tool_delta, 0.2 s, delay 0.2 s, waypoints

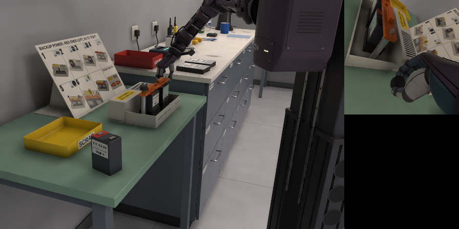R -15 398 1475, 0 100 -1, -81 -1 -58, 20, tips 12 23 104, 20 55 105, 5 55 105, -8 35 48, -18 34 43. Base. Camera 484, 1 35 94, 100 -4 0

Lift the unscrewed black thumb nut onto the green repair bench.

R492494550500499501486t502524491i498487495m499488495r500500501l500500500 B500499500
